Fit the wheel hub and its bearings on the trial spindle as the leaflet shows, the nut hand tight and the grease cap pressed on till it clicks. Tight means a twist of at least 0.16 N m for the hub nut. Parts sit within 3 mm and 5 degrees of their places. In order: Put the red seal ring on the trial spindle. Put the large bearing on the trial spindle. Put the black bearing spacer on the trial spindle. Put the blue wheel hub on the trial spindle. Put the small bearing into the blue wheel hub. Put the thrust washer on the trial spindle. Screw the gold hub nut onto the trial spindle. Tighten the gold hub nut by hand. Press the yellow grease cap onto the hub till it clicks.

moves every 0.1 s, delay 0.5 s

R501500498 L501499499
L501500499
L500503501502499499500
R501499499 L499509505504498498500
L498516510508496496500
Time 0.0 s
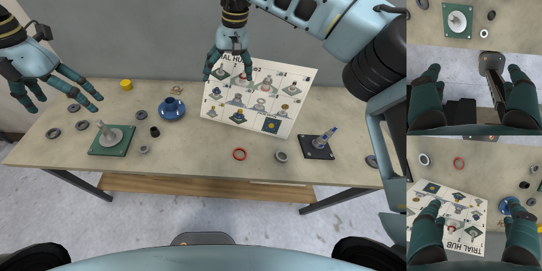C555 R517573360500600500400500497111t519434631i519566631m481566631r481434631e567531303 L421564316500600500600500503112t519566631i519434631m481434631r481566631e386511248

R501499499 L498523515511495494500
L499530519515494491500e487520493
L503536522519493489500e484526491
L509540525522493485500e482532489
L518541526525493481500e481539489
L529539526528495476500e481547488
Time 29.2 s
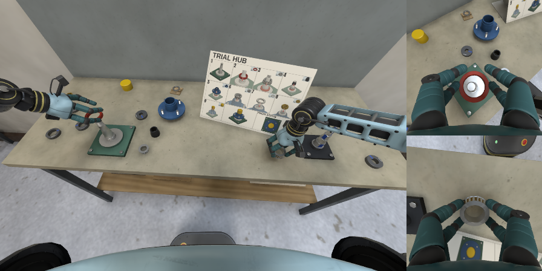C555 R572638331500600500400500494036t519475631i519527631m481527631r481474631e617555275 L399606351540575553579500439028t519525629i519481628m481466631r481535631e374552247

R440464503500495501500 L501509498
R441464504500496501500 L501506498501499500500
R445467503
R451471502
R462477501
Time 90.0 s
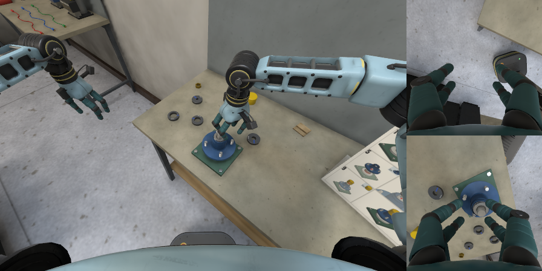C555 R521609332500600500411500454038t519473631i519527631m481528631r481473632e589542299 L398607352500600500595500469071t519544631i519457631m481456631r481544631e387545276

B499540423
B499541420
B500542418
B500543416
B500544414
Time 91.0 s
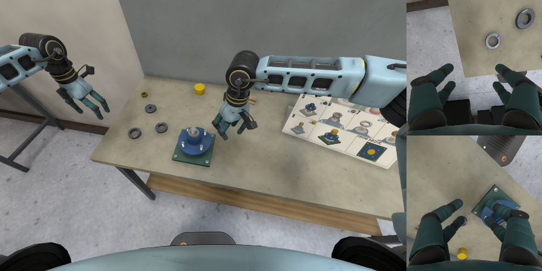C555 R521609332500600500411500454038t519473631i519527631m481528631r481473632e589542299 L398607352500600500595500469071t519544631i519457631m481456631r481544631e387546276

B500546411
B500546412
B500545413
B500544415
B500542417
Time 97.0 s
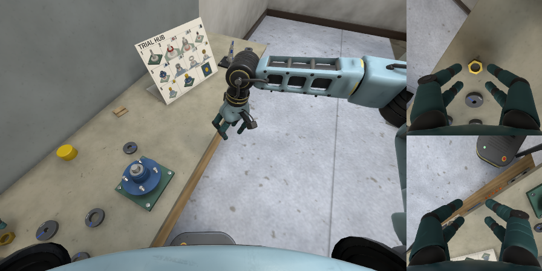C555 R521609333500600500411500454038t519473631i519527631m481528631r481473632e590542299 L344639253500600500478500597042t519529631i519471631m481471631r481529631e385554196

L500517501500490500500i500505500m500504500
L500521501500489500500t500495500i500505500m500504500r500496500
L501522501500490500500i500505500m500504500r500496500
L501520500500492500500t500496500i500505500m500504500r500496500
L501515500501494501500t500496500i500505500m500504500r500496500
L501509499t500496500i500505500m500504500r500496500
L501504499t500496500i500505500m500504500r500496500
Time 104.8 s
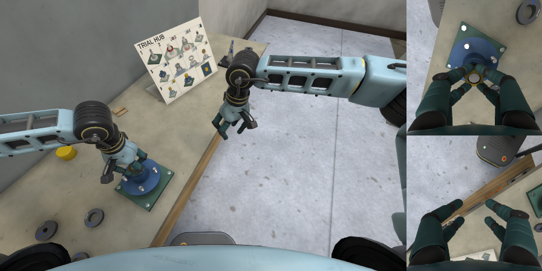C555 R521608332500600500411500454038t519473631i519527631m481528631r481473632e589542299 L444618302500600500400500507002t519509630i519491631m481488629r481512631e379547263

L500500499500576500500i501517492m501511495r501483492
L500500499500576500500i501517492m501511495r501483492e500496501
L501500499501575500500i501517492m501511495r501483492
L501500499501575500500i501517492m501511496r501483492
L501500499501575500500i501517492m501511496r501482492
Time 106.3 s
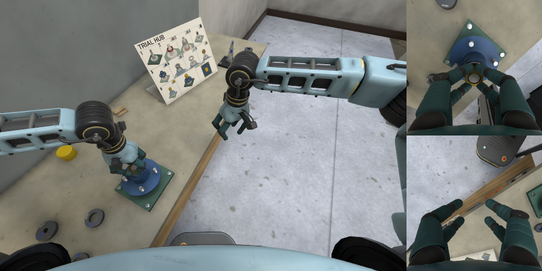C555 R521609332500600500411500454038t519473631i519527631m481528631r481473632e589542299 L444619302500600500600500508002t519509630i519491631m481488629r481512631e380545264

L500499498501576500500i501517492m501511495r501483492
L500499498501575500500i502517492m502511495r501483492e500497500
L500499499500574500500i502517491m502511495r502483492
L500499499500571500500i502517491m502511495r502483492
L500499499500565500500i502517491m502511495r502483492
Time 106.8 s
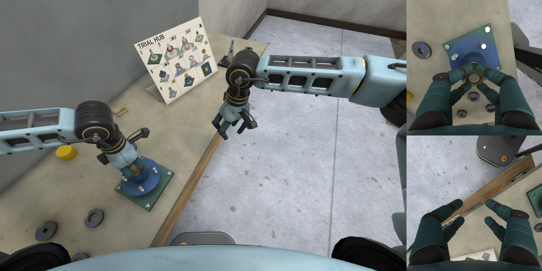C555 R521608332500600500411500454038t519473631i519527631m481528631r481473632e589542299 L444619302500600500559500419002t519509630i519491631m481488630r481512631e380544264

L500499499500553500500i502517492m502511496r502483492
L500499499500540500500i502517492m502511496r502483492
L500499499500524500500i502517492m502511496r502483492
Li502517491m502512495r502483492
Li502517491m502512495r502483492
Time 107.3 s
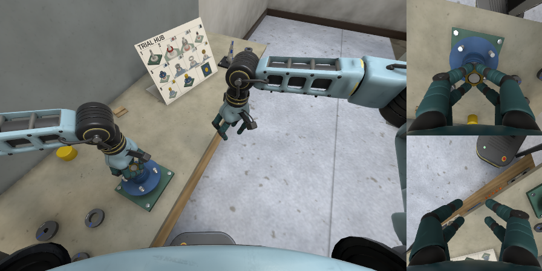C555 R521609332500600500411500454038t519473631i519527631m481528631r481473632e589542299 L444619302500600500462500407002t519509630i519491631m481488629r481512631e380544265

Li502517491m502512495r502483492
Li502517491m502512495r502483492
Li502517491m502512495r502483492
Lt499495498i501513494m501509496r501487494
L500499499500498500500t500498499i500505498m500503499r500495498
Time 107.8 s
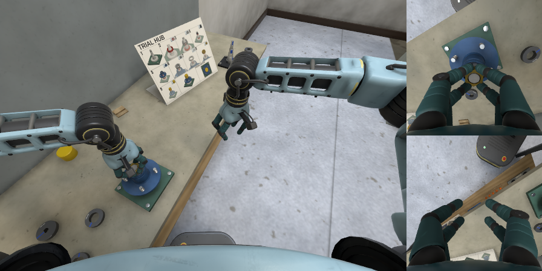C555 R521609332500600500411500454038t519473631i519527631m481528631r481473632e589542299 L444619302501600500421501439002t519509630i519491631m481488630r481512631e380544264

L500499499500494500500t500501500i500499500m500499500r500501500
L500499499500485500500t500503500i500497500m500497500r500503500
L500499499500474500500t500505500i500495500m500495500r500505500e501497501
L500499499500457500500t499510501i500488500m500490501r500508500
L500499500500443500500t499510501i500488499m500489501r500508500
L500500499500433500500t500506501i500489499m500494501r500507500
L500500499500429500500t500502500i500495499m500501501r500502500
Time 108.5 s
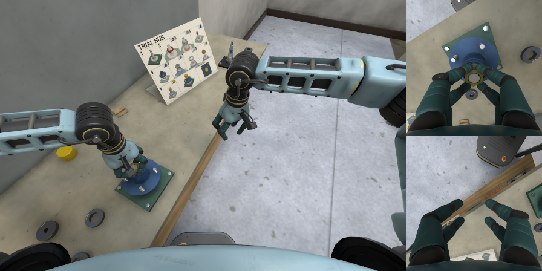C555 R521609332500600500411500454038t519473631i519527631m481528631r481473632e589542299 L444619302500600500422501437005t519510630i519489632m481487630r481513631e380544264

L501500499500428500500i500501500r500499500e501499502
L501499499500427500500i500503500m500503500
L501499499500427500500
L501499499500427500500i500502500
L500500499500427500500
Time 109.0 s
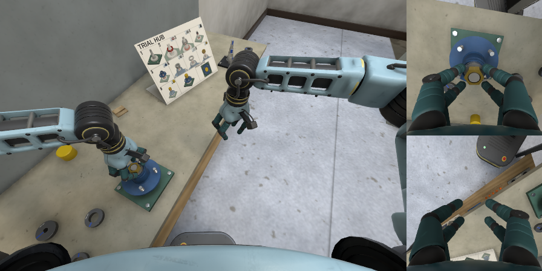C555 R521609332500600500411500454038t519473631i519527631m481528631r481473632e589542299 L444619302500600500477500403028t519521631i519477631m481476631r481522631e380544264

L500500499500427500500e501500501
L500500499500427500500
L501499499500427500500
L501499499500427500500
L501499499500427500500
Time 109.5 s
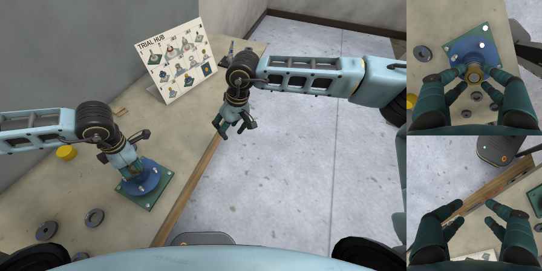C555 R521609332500600500411500454038t519473631i519527631m481528631r481473632e589542299 L444619302500600500568500427026t519521631i519479631m481480631r481521631e380544265

L501500499500427500500e499500500
L500500498500426500500
L500500499500426500500
L501499499500427500500
L501499499500427500500e502501502
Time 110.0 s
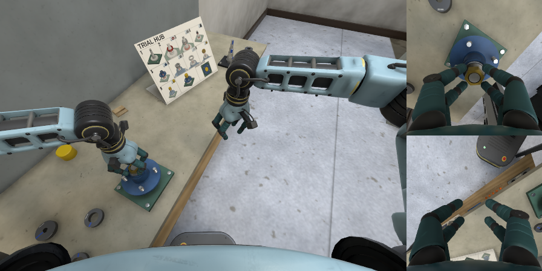C555 R521608332500600500411500454038t519473631i519527631m481528631r481473632e589542299 L444618302500600500598500518026t519521631i519479631m481480631r481521631e380545264

L501499499500427500500
L501500498500427500500
L501499499499427500500e501500502
L500500499499427500500
L500500499499427500500
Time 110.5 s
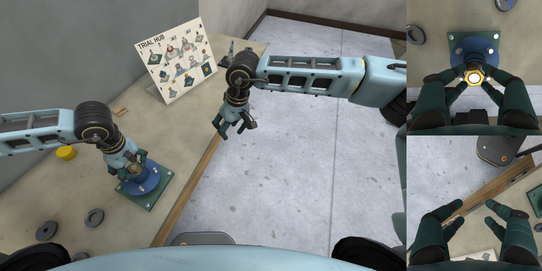C555 R521608332500600500411500454038t519473631i519527631m481528631r481473632e589542299 L444619302501600500538499592026t519521631i519479631m481480631r481521631e380546264

L500500499500430500500
L500499499500436500500e501499501
L501499499500448500500
L501499499500461500500
L501500499500476500500
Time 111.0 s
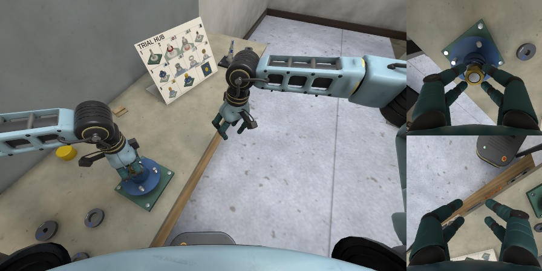C555 R521608332500600500411500454038t519473631i519527631m481528631r481473632e589542299 L444619302501600500444500583026t519521631i519479631m481480631r481521631e380546264

hold
hold
hold
hold
hold
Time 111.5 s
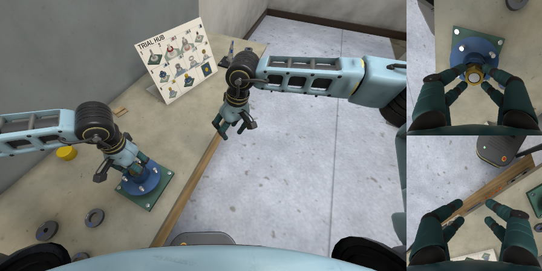C555 R521609332500600500411500454038t519473631i519527631m481528631r481473632e589542299 L444619302500600500402500521026t519521631i519479631m481480631r481521631e380546264

L500499499500501500500t500495500i500504500m500505500r500495500
L500499499500502500500
L500499499500504500500i500504500m500505500r500495500
L501499499500505500500t500495500i500504500m500505500r500495500
L501499499500509500500t500495500i500505500m500505500r500495500
L501499499500513500500t500495500m500505500r500494500
L501500499500522500500t500501500i500505500m500500499r500494500
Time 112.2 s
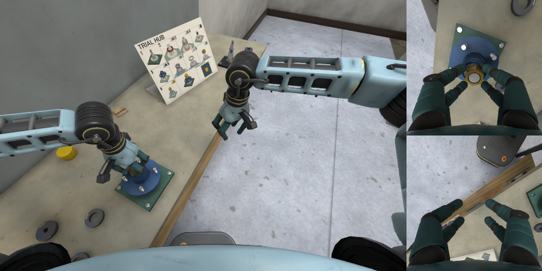C555 R521609332500600500411500454038t519473631i519527631m481528631r481473632e589542299 L444619302500600500401500515024t519520631i519480631m481480631r481520631e380546264

L500500499500532500500t500501500i500505500m500499500r500494500
L501500498500546500500i500506500r500493499
L500500498500558500500i500506499r500492499e502497502
L501500498501566500500i500507499
L500500499501570500500i500508499
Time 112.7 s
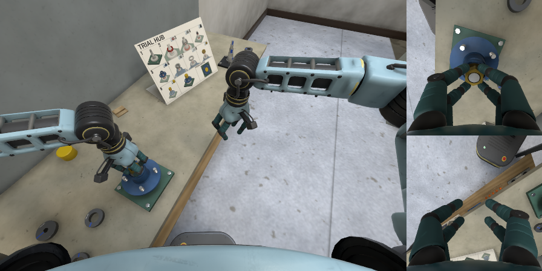C555 R521609332500600500411500454038t519473631i519527631m481528631r481473632e589542299 L444619302501600500403501524012t519513631i519485631m481487631r481514632e380546264

L500500498501571500500
L500500499500571501500t500498499i500506497m500503499r500492497
L500500499500571501500t500494497i500512494m500509496r500486493e503497504
L500500499500571500500t500490496i500518491m500515494r500480490
L500500499501572500500t500490496i500520490m500516493r500478489
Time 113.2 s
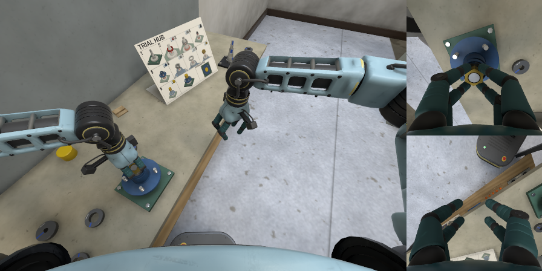C555 R521609332500600500411500454038t519473631i519527631m481528631r481473632e589542299 L444619302501600500434501575011t519514631i519487632m481486631r481511633e380546264

L500499499501572500500
L500499499501572500500i500519491e502497502
L500499499500571500500m500513494
L500499499500571500500
L500499499500571500500
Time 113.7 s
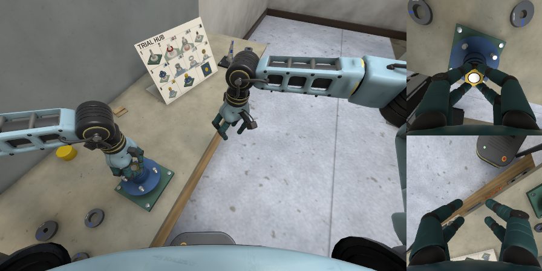C555 R521609332500600500411500454038t519473631i519527631m481528631r481473632e589542299 L444619302500600500524500597007t519511630i519489632m481488630r481510632e380545264

L500499499501572500500
L500499499501572500500e501497501
L500499499501572500500
L501499499500571500500
L501499499500571500500
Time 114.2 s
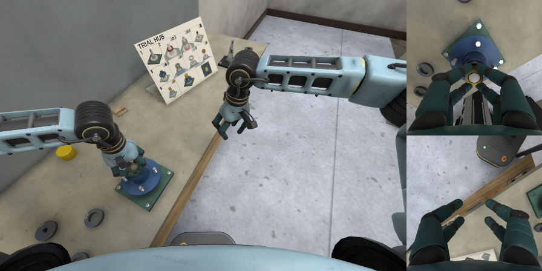C555 R521608332500600500411500454038t519473631i519527631m481528631r481473632e589542299 L444619302500600500594500535005t519510630i519489632m481489630r481510632e380545264

L501499499500571500500
L501499499500572500500e500497501
L501499499500572500500
L501499499500572500500
L501499499500571500500
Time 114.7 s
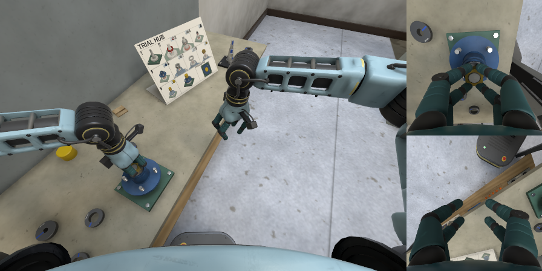C555 R521609332500600500411500454038t519473631i519527631m481528631r481473632e589542299 L444619302500600500581500442005t519510630i519489632m481490630r481510632e380544264

L501499499500568500500e500498501
L501499499500563500500
L501499499500552500500
L501499499500539500500
L501499499500524500500
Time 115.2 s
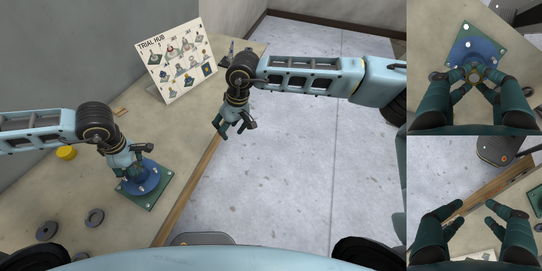C555 R521609332500600500411500454038t519473631i519527631m481528631r481473632e589542299 L444619302500600500498500400005t519510630i519489632m481489630r481510632e380544265

hold
hold
hold
hold
hold
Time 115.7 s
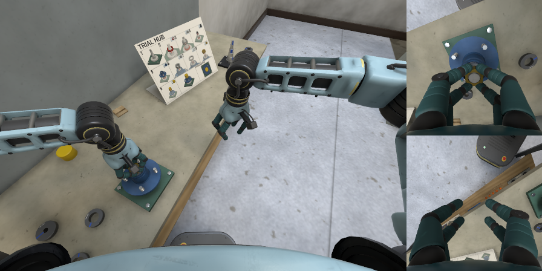C555 R521609332500600500411500454038t519473631i519527631m481528631r481473632e589542299 L444619302500600500426500432005t519510630i519489632m481490630r481510632e380544265

L500499498500497500500t499497499i500509496m500507497r500489495
L500499498500493500500t500499500i500499500m500501500r500501500
L501499499500484500500t500502500i500498500m500498500r500502500
L501499499500474500500t500504500i500496500m500496500r500504500e500496501
L501500499500458500500t500510500i500490499m500491500r500513499
L501500499500444500500t499511501i500490499m500489500r500513498
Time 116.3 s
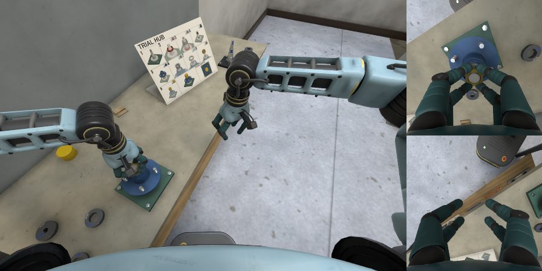C555 R521609332500600500411500454038t519473631i519527631m481528631r481473632e589542299 L444619302500600500420500440005t519510630i519489632m481490630r481510632e380544265

L501500499500434500500t499508501i500491499m500493501r500511498
L500499499500429500500t499501501i500497500m500498501r500504499
L500499499500427500500i500501500r500499500e500501500
L500499499500427500500m500501500r500497500
L500499498500427500500i500502500r500497500
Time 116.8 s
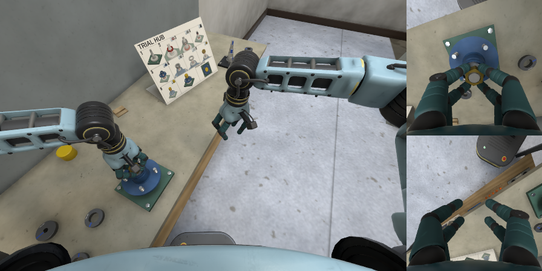C555 R521609332500600500411500454038t519473631i519527631m481528631r481473632e589542299 L444619302500600500437500423015t519515630i519484632m481485630r481515633e380543265

L501500498500427500500
L501500498500427500500e501499501
L501500499500427500500
L501499499500427500500
L500499499500427501500
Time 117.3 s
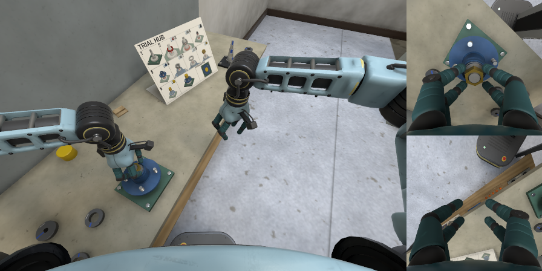C555 R521609332500600500411500454038t519473631i519527631m481528631r481473632e589542299 L444619302500600500525500403027t518521631i519478631m481479631r481523631e380544265

L500499499500427501500
L500499499500427500500
L501499499500427500500e502500502
L501500499500427500500
L501500499500427500500
